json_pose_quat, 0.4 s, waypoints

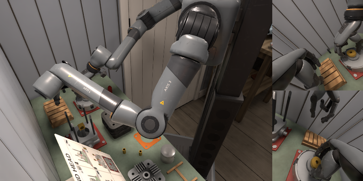R 541 140 80, 0 0 -100, 88 47 0, 44, tips 17 17 124, 26 77 125, 6 77 124, -13 40 67. L 600 280 159, 13 -11 -99, -75 65 -17, 30, tips 17 -24 123, 26 -70 125, 6 -70 124, -13 -40 67. Base. Camera 103 783 743, 20 -72 -66, -97 -25 -2
{"right": {"position": [0.541, 0.140, 0.080], "rotation": [0.002, 0.513, 0.859, -0.001], "gripper": 0.044, "thumb": [0.017, 0.017, 0.124], "index": [0.026, 0.077, 0.125], "middle": [0.006, 0.077, 0.124], "ring": [-0.013, 0.040, 0.067]}, "left": {"position": [0.600, 0.280, 0.159], "rotation": [0.035, -0.414, 0.906, -0.077], "gripper": 0.030, "thumb": [0.017, -0.024, 0.123], "index": [0.026, -0.070, 0.125], "middle": [0.006, -0.070, 0.124], "ring": [-0.013, -0.040, 0.067]}, "base": [0.000, 0.000, 0.000]}

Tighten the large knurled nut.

{"right": {"position": [0.542, 0.140, 0.080], "rotation": [0.000, 0.289, 0.957, 0.001], "index": [0.027, 0.077, 0.125]}, "left": {"index": [0.025, -0.070, 0.125], "ring": [-0.014, -0.040, 0.067]}}
